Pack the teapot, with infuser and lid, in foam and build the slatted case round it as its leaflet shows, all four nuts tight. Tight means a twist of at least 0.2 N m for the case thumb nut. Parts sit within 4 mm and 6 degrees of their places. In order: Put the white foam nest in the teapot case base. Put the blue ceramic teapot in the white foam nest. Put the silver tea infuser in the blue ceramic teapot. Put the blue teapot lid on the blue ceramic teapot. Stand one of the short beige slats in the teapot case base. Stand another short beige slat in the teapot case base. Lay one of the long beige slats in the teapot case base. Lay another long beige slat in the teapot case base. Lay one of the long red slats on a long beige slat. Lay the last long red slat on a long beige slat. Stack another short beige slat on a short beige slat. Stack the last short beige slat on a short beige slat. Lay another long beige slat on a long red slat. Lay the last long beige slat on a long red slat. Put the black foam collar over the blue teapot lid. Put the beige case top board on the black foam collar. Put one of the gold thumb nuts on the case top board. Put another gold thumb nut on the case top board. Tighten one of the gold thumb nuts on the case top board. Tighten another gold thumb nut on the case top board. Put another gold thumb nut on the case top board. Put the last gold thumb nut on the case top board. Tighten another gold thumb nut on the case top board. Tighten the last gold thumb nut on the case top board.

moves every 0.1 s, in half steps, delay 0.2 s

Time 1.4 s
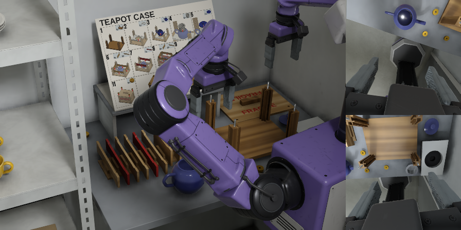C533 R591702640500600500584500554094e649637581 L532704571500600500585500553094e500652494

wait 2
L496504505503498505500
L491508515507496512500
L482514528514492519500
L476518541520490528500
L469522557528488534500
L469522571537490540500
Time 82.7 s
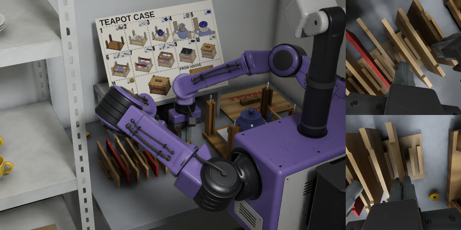C533 R517772629501600499591500541006e586681602 L496771623524591535592491462000e474678533

hold
hold
hold
hold
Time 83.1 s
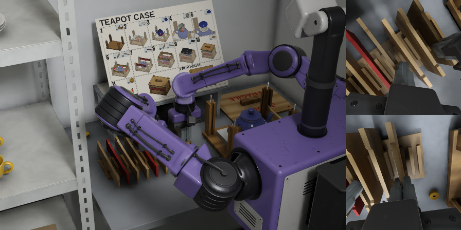C533 R517772628501600497591500540006e586682602 L496771623524591535592490462000e474678533

hold
hold
hold
hold
hold
hold
hold
hold
hold
R500484500
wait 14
R498484501
hold
hold
hold
hold
hold
hold
hold
hold
hold
hold
hold
hold
hold
R499484503
hold
hold
hold
hold
hold
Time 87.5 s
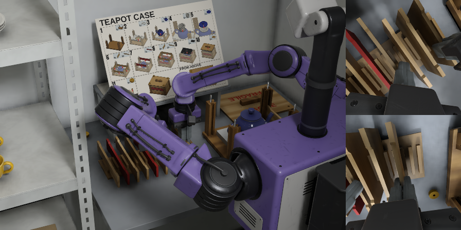C533 R517771628501600497592500540006e586681602 L496771623524591535592490462000e474678533

hold
hold
hold
R498484501
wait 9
R497484502
hold
hold
hold
hold
hold
hold
hold
hold
R498484501
hold
R499484503
hold
hold
hold
hold
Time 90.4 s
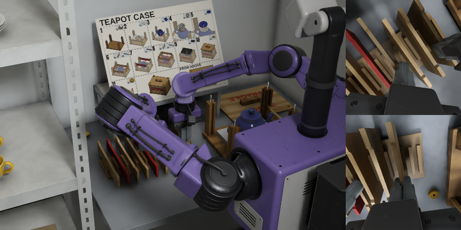C533 R517771628501600497592500540006e586681602 L496771623524591535592490462000e474678533

hold
hold
hold
hold
hold
R497484502
hold
hold
hold
hold
R499484503
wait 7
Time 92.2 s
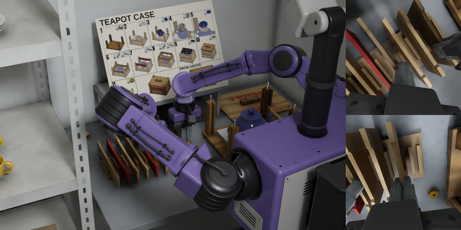C533 R517771628501600497592500540006e586681602 L496771623524591535592490462000e474678533

hold
hold
hold
hold
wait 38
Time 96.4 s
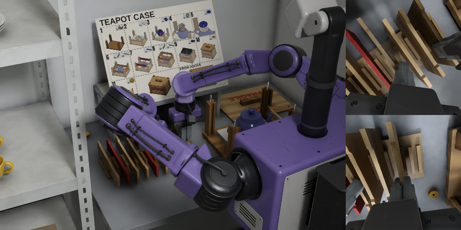C533 R517770628501600497592500540006e586680602 L496771623524591535592490462000e474678533

R500476504 L498498501
R505444504 L496468498494498499500e499484487
R518408503 L487440487492488503500e506456475
R537388498 L477418474492476505500
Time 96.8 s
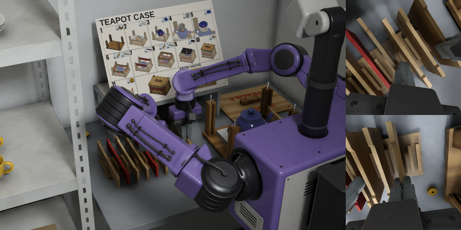C533 R517768628502600497592500540006e587678602 L496771623524591535592490462000e474677533

R558382495501498502500 L469424458486464508500
R573384497 L465446451484458508520
R582390499503498501500 L459470450481456507500
R583394497 L455486450479454508500
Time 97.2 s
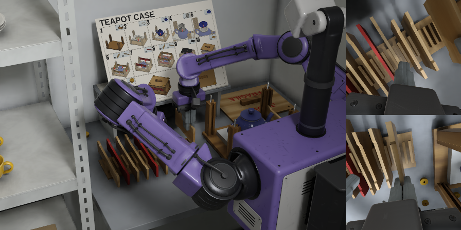C533 R523751628501600497592500540006e596664601 L492760619517593533596491475000e476667528

R586394498e594422484 L454494449478454507500
R591398498500500500500e598432486 L457496447480454506500
R593426498501500502500e597444489 L459498446479454504500
R593462498e588456490 L460498447479454504500
